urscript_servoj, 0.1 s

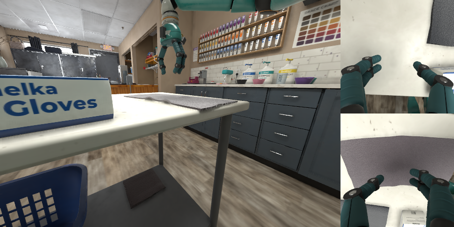R joints 128 81 -79 87 -75 100 23, 557 -320 962, 1 0 -100, -98 -21 -1, 56, tips 0 -38 145, 12 35 147, -12 35 147. L joints 91 82 -24 116 -89 109 -35, 499 290 972, 30 0 -95, 1 -100 0, 70, tips 0 44 146, 12 -42 147, -12 -43 147. Torso joints 335. Head -34 14. Camera 166 -53 906, 80 -55 -25, -56 -83 0
servoj([2.2336, 1.4167, -1.3742, 1.5163, -1.3056, 1.7530, 0.4090]) # right
rq_move(142) # right
set_thumb([0.000, -0.038, 0.145]) # right
set_index([0.012, 0.035, 0.147]) # right
set_middle([-0.012, 0.035, 0.147]) # right
servoj([1.5797, 1.4312, -0.4108, 2.0302, -1.5617, 1.9015, -0.6087]) # left
rq_move(114) # left
set_thumb([0.000, 0.044, 0.146]) # left
set_index([0.012, -0.042, 0.147]) # left
set_middle([-0.012, -0.043, 0.147]) # left
set_torso([0.335])
set_head([-0.6004, 0.2492])

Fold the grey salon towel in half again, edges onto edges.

servoj([2.2682, 1.4649, -1.3507, 1.5632, -1.2709, 1.8087, 0.4642]) # right
rq_move(165) # right
set_thumb([0.000, -0.029, 0.144]) # right
set_index([0.012, 0.028, 0.146]) # right
set_middle([-0.012, 0.028, 0.146]) # right
servoj([1.5801, 1.4305, -0.4117, 2.0298, -1.5626, 1.9018, -0.6087]) # left
set_index([0.012, -0.043, 0.147]) # left
